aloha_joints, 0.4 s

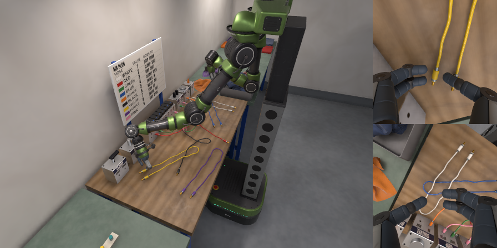R joints -5 -10 136 -40 -106 -142, 360 -276 201, -15 -10 -98, -58 82 1, 26, tips 0 -22 129, 12 21 130, -12 21 130. L joints 34 29 57 -37 -104 -65, 470 566 30, -1 0 -100, -89 46 1, 27, tips 0 22 129, 12 -21 130, -12 -21 130. Torso joints 707. Base. Camera -95 1185 969, 34 -71 -62, -91 -41 -3
[0.600, 0.498, 0.996, -0.637, -1.822, -1.142, 0.21, 0.000, 0.022, 0.129, 0.012, -0.021, 0.130, -0.012, -0.021, 0.130, -0.086, -0.179, 2.371, -0.699, -1.846, -2.483, 0.21, 0.000, -0.022, 0.129, 0.012, 0.021, 0.130, -0.012, 0.021, 0.130, 0.707, 0.000, 0.000, 0.000]

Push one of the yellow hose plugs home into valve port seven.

[0.603, 0.568, 0.773, -0.674, -1.634, -1.145, 0.21, 0.000, 0.023, 0.130, 0.012, -0.022, 0.131, -0.012, -0.021, 0.131, -0.086, -0.180, 2.372, -0.699, -1.846, -2.483, 0.21, 0.000, -0.023, 0.129, 0.012, 0.021, 0.130, -0.012, 0.021, 0.130, 0.707, 0.000, 0.000, 0.000]
